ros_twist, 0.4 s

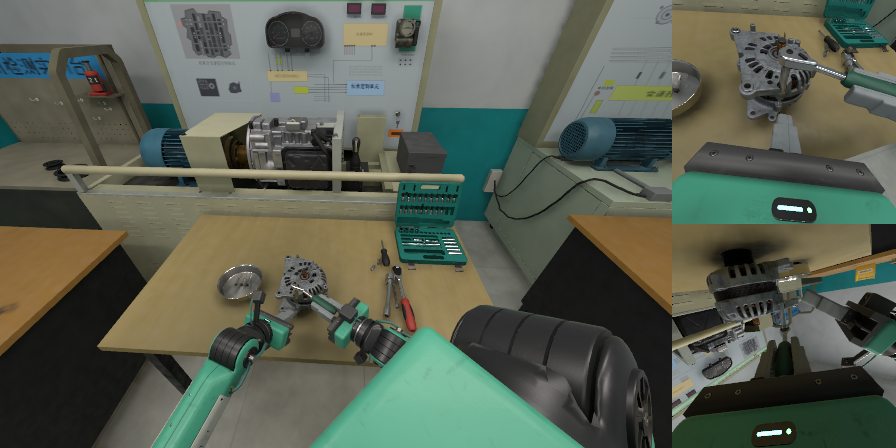R 451 -298 151, 98 18 -6, -18 98 1, 21. L 507 -232 98, 32 -76 -57, -92 -39 0, 0. Camera 117 -59 734, 59 -52 -62, -67 -75 0

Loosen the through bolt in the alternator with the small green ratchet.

right_twist: {linear: {x: 0.015, y: -0.048, z: 0.001}, angular: {x: 0.00, y: 0.00, z: 0.55}}
right_gripper: {position: 0.000}
left_twist: {linear: {x: 0.000, y: 0.000, z: -0.001}, angular: {x: 0.00, y: 0.00, z: 0.00}}
left_gripper: {position: 0.000}
